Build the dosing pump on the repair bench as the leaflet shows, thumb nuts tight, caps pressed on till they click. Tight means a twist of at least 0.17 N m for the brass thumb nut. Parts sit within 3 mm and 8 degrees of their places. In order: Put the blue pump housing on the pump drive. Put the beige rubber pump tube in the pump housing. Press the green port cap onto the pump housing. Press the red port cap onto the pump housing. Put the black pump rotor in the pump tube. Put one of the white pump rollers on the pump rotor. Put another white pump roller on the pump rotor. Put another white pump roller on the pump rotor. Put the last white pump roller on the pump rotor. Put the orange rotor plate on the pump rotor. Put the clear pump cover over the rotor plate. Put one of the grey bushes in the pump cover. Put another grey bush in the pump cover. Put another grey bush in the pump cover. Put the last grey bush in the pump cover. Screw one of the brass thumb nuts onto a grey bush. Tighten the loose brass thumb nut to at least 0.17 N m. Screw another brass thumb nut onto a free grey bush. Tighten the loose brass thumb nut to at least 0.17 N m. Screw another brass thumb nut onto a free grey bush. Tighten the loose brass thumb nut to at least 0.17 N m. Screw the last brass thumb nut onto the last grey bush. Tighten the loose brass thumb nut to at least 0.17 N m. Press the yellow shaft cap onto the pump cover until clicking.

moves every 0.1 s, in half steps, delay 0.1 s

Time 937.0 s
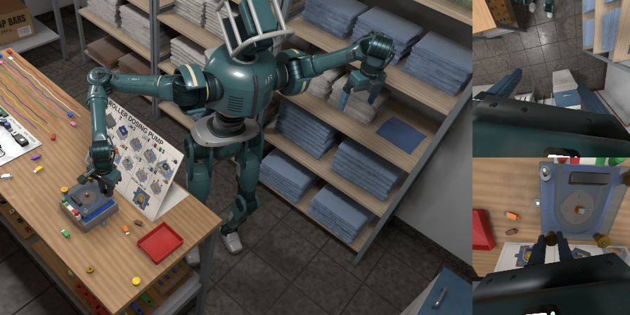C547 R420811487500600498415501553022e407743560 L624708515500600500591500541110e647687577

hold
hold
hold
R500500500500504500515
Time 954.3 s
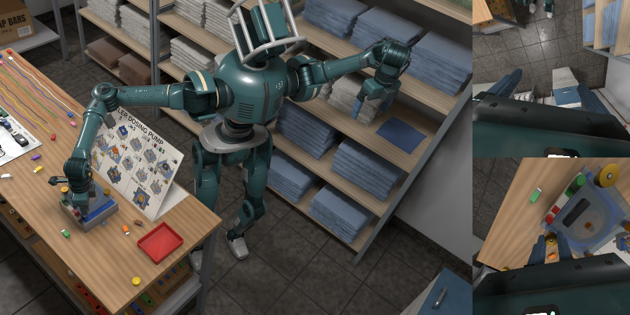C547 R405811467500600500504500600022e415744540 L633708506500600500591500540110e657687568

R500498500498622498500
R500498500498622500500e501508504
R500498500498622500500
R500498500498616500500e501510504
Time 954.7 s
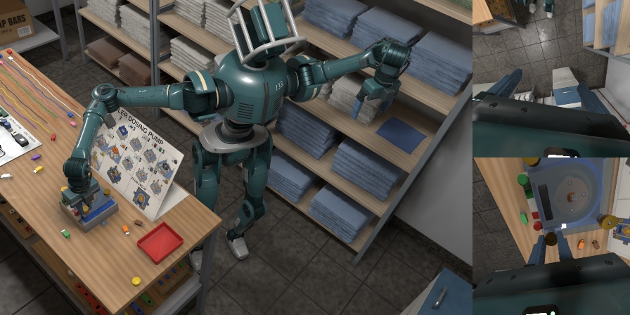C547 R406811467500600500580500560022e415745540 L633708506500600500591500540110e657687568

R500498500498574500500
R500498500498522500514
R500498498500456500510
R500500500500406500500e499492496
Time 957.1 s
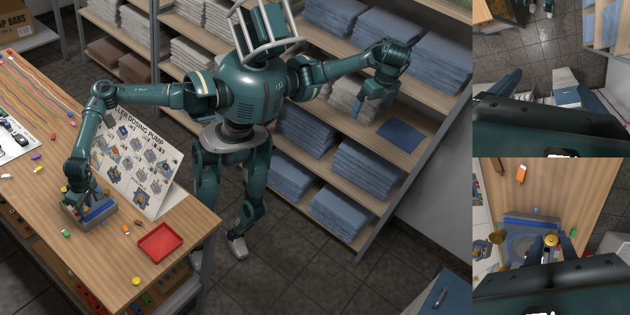C547 R406811467500600499487499401032e415740540 L633708506500600500592500540110e656687568

R500500500500380500500
R500500498500380500500e500502500
R500500500502378500500
R500500500502386500481e500500498
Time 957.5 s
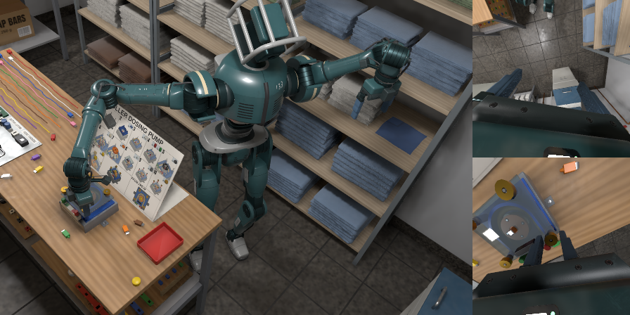C547 R405811467500600499567499426032e415740539 L633708506500600500591500540110e656687568

R500500500500424500500
R500502500500466500500
R502502500500490500500
hold
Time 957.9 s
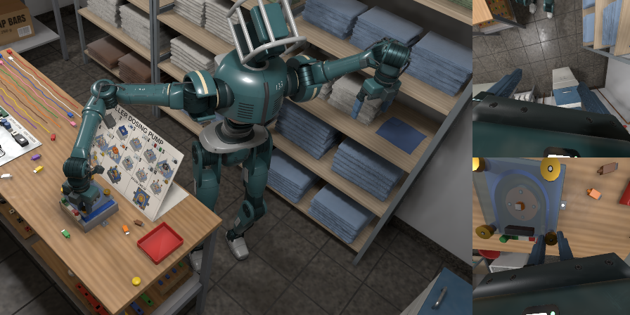C547 R405811467500600499593499464022e415740539 L633708506500600500591500540110e657687568

hold
hold
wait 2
R502502500500550500500
R502502500500598500500e500506498
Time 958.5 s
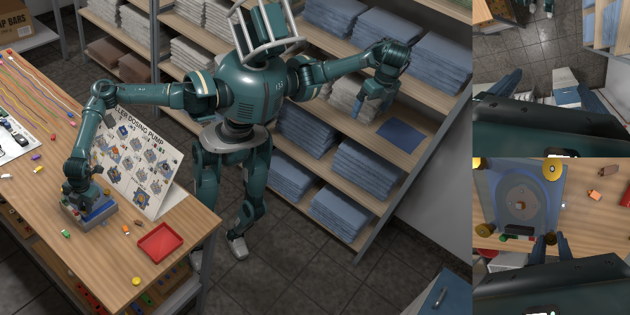C547 R405811467500600499589499454022e415739539 L633708506500600500591500540110e657687568

R502502500500622500500
R502500500500624498500e500504500
R502500500498624498500
R502500500498624498500e500504500
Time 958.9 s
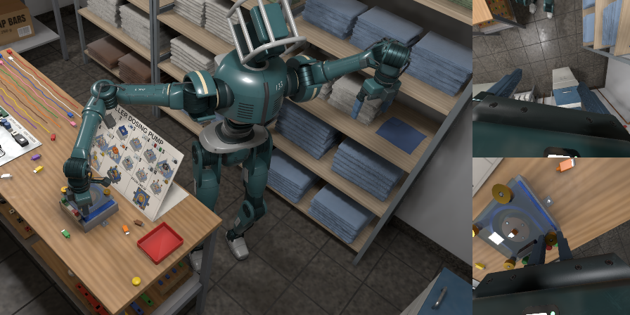C547 R405811467500600499521500402022e415740539 L633708506500600501591500540110e656687568

R502500500498622500500e500506500
R502500498498622500500
R502500498498622500500e501508504
R502500498498624500500
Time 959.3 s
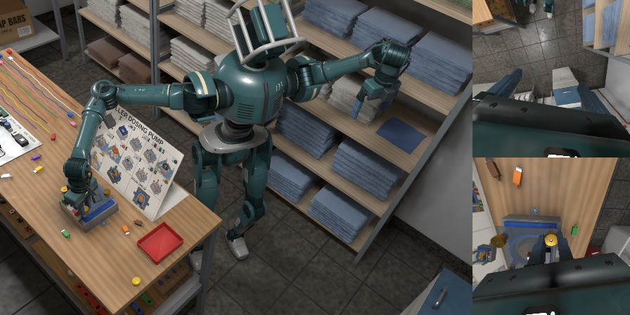C547 R405811467500600500439500421022e415741539 L633708506500600500592500540110e656687568

R500500498496624499500e501508506
R500500498496622499500
R500500498498622500500e500506502
R500500498498622500500
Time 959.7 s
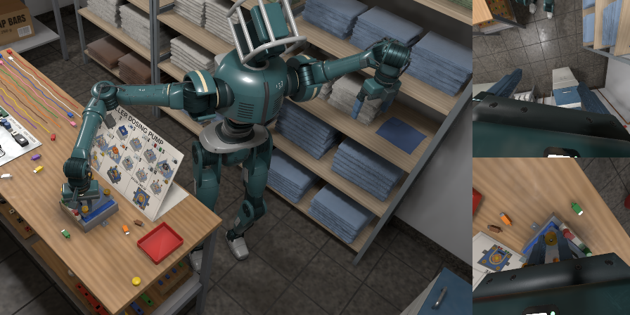C547 R405811467500600500400500497022e415742539 L633708506500600500591500540110e657687568

R500500498498622500500e501510504
R500500498498622500500
R500500498498622500500
R500500498498622500500e500504500
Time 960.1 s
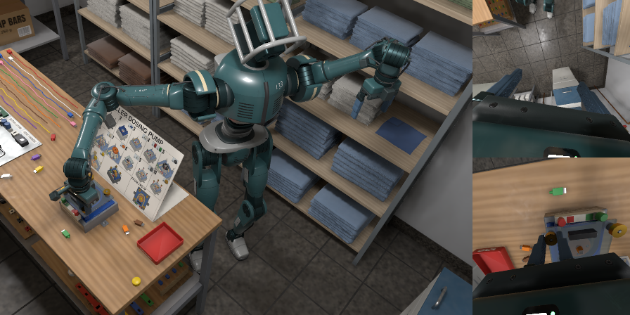C547 R406811467500600500434500575022e415742539 L633708506500600500591500540110e657687568

R500500498498622500500
R500500498498622500500e501512504
R500500500498622500500
R500500500496624499500e501510506
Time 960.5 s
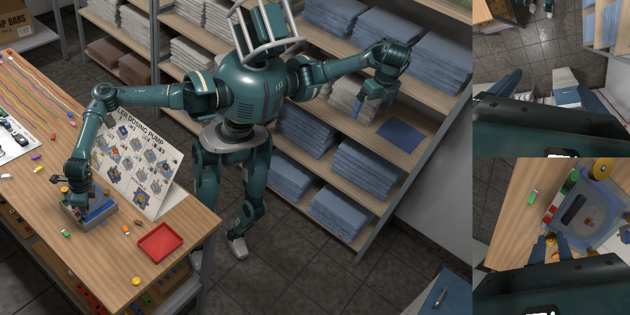C547 R406811467500600500515500599022e415744540 L633708506500600500591500540110e656687568

R500500500498622500500
R500500500498622500500e501510504
R500500500498622500500
R500500500498614500500e501510504
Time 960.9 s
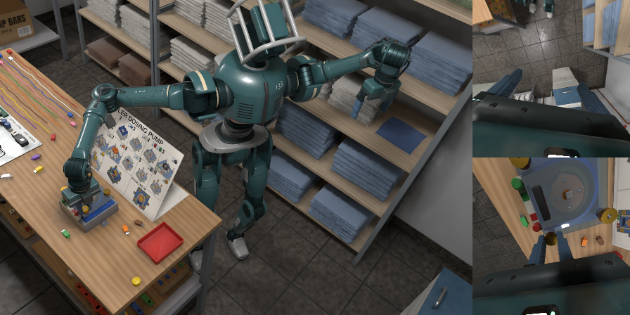C547 R406811467500600500586500551022e415745540 L633708506500600500591500540110e656687568

R500500500498574500500
R500500500498522500515
R500500500500456500510
R500500500500406500500e500496502
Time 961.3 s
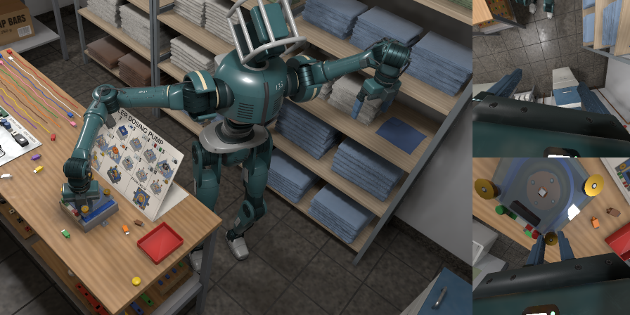C547 R406811467500600499594500533032e415745540 L633708506500600500591500540110e657687568

R500500500500384500500
R500500500500380500500e500496502
R500500500500378502500
R500500500500378502500e500498502
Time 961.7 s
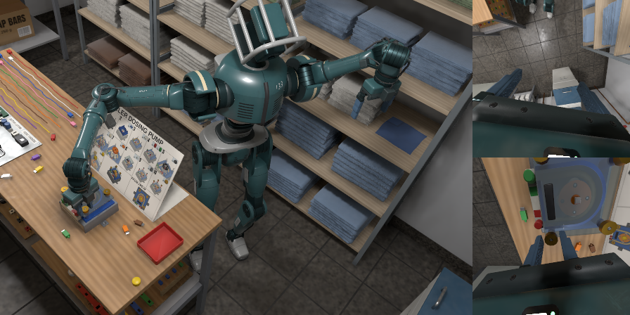C547 R406811467500600499537501593032e415744540 L633708506500600500591500540110e657687568

R500500500502378502500
R500500500502378500500e500498500
R500500500500380500500
R500500500500380500500e500496502
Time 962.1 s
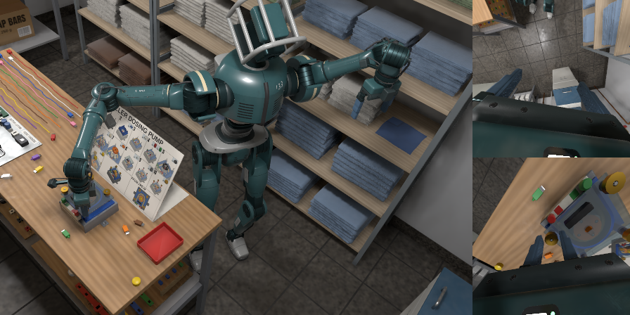C547 R406811467500600499452501588032e415743540 L633708506500600501591500540110e657687568

R500500500500378502500
R500500500500378502500e500500500
R500500500502378500500
R500500500502380500500e500498500
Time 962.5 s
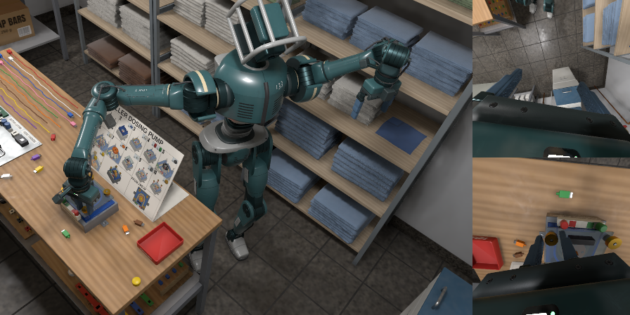C547 R406811467500600499402500520032e415742540 L633708506500600500592500540110e657687568

R500500498500378500500
R500500500500378500500e500496502
R500500500500378502500
R500502500500380502500e500500500
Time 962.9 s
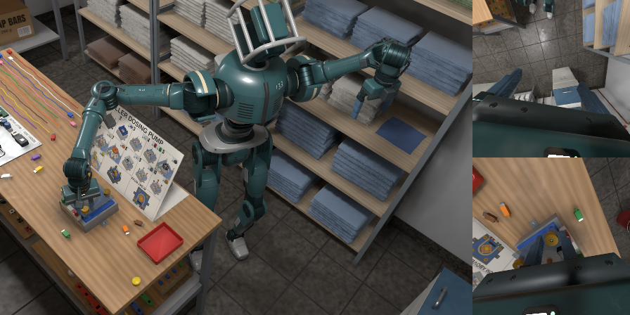C547 R405811467500600499422499438032e415741540 L633708506500600500591500540110e657687568

R500500500502380500500
R500500500502378500500e500502498
R500500500500378500500
R500500500500378500500
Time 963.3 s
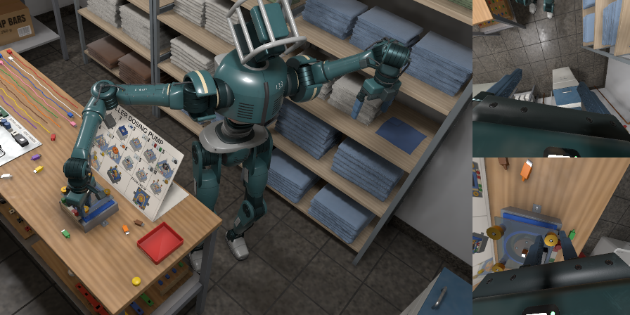C547 R406811467500600499498499400032e415741539 L633708506500600501591500540110e657687568

R500500500500378502500e500494502
R500500500500378502500
R500500500502380500500e500502498
R500500500502386500481
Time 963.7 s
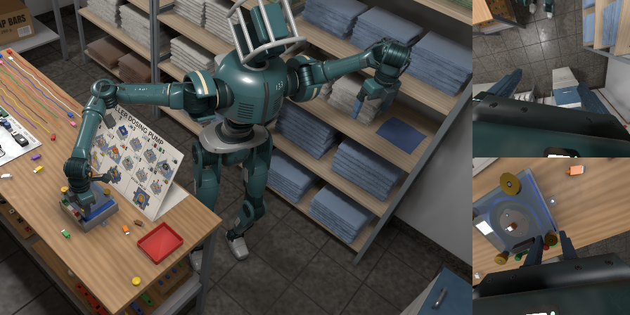C547 R405811467500600499575499434032e415739539 L633708506500600500591500540110e656687568

R500500500500424500500
R500500500500466500500
hold
R502500500500498500500
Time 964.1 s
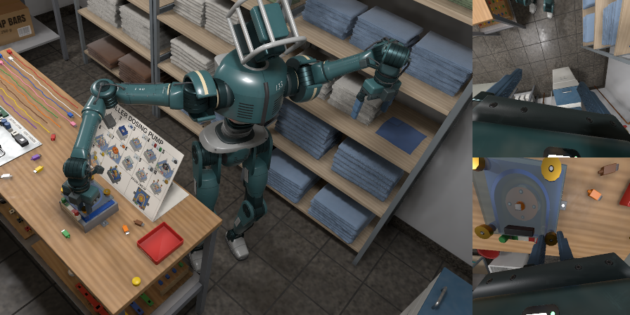C547 R405811467500600499593499464022e415739539 L633708506500600500592500540110e656687568

hold
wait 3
R500500500500550500500e500508498
R500500500500598500500
R500500500500620500500e500506498
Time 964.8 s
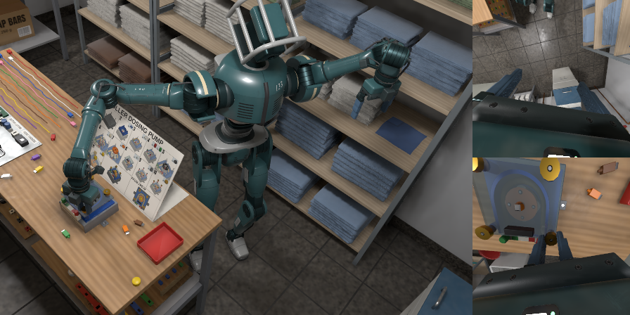C547 R405811467500600499583499444022e415740539 L633708506500600500591500540110e657687568

R502500500500622500500
R502500500498622500500e500504500
R502500500498622498500
R502500500498622498500e500504500
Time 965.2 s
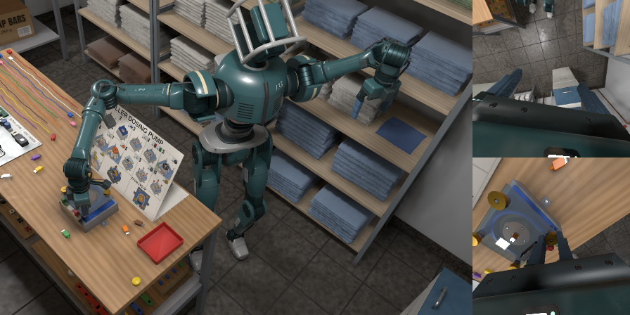C547 R405811467500600499511500401022e415740539 L633708506500600500592500540110e657687568

R500500498498622498500e500506500
R500500498498622500500e501512504
R500500498498622500500
R500500498498622500500
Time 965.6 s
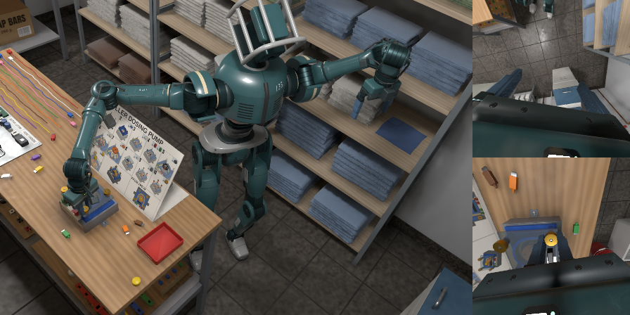C547 R405811467500600500430500428022e415741539 L633708506500600500592500540110e657687568

R500500498498622500500e500504500
R500500498498622500500
R500500498498622500500e501510506
R500500498498622500500
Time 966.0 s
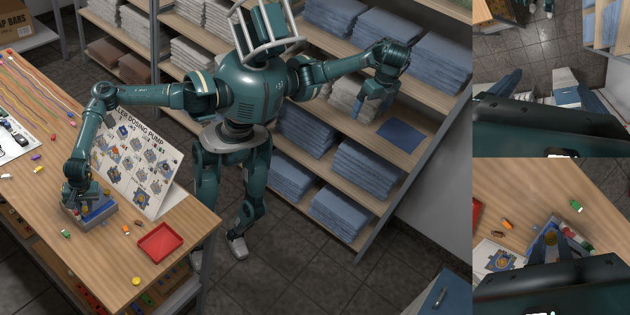C547 R405811467500600500400500508022e415742539 L633708506500600500591500540110e657687568

R500500498498622500500e501508506
R500500498498622500500
R498500498498622500500e500504500
R498500498498622500500e500504500
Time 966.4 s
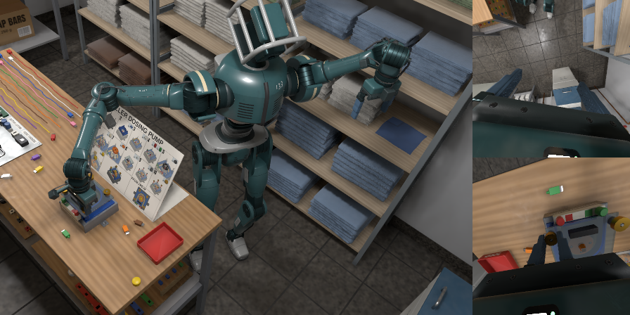C547 R406811467500600500442500582022e415743539 L633708506500600500591500540110e656687568

R498500498498622500500e501510504
R498500498498622500500
R498500500498624500500e501508504
R498500500498624500500
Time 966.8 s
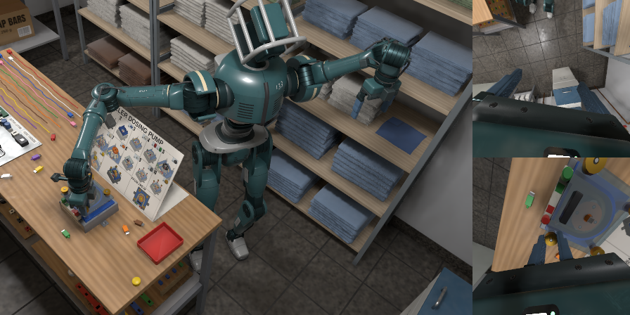C547 R406811467500600500526500597022e415744540 L633708506500600500592500540110e657687568

R498498500498622500500e501512504
R498498500498622500500
R498498500498614500500
R498498500498574500500e500502500
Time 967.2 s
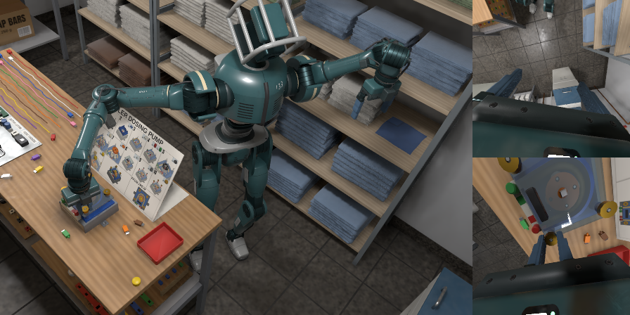C547 R406811467500600500591500542022e415745540 L633708506500600501591500540110e657687568

R498498500498522502514
R500498500500456502510e500502500
R500500500500406500500
R500502500500382500500e500498502
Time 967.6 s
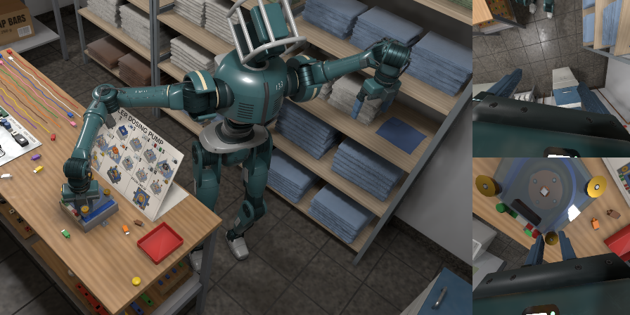C547 R406811467500600499591500542032e415745540 L633708506500600500591500540110e656687568

R500500500500380500500
R502500500502380502500e500498500
R500500500502378502500
R500502502500378500500e500496502
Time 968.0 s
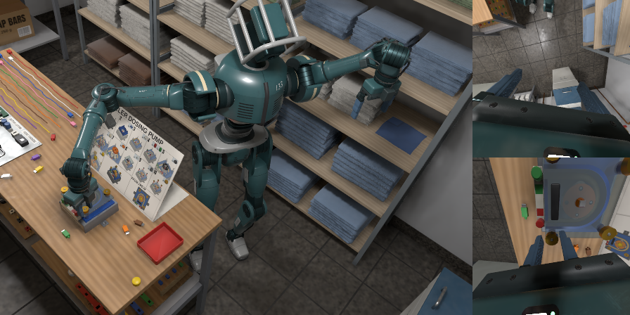C547 R406811467500600499527501596032e415744540 L633708506500600500592500540110e656687568

R500500502500378500500
R500500500500378500500e500496502
R500500498500378502500
R500500500500380502500e500500500
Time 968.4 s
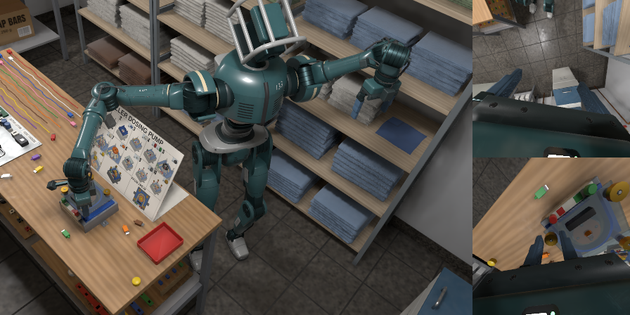C547 R405811467501600499443501582032e415742540 L633708506500600500591500540110e657687568

R500500500502380502500
R500500500502378500500e500498500
R500500500502378500500
R500500500500378500500e500498502
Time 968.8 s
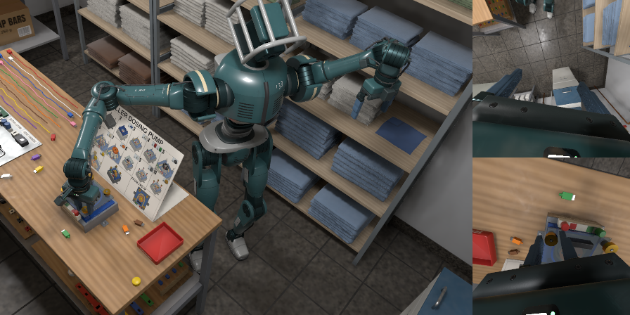C547 R405811467500600499400500509032e415742539 L633708506500600501591500540110e657687568

R500500500500378500500
R500500500500378500500e500498500
R500500500500380502500
R500500500500380502500e500502500
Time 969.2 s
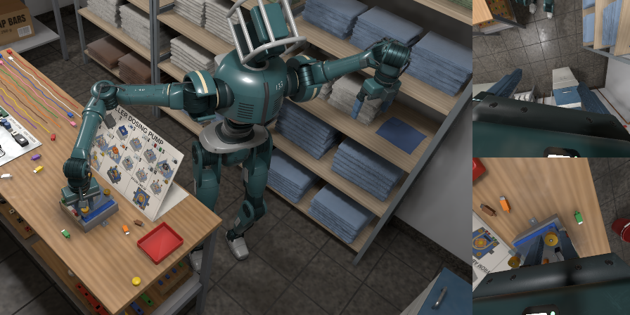C547 R405811467500600499429500429032e415741540 L633708506500600500591500540110e656687568

R500500500502378500500
R500500500502378500500e500496500
R500500500500378500500
R500500500500378500500e500500500
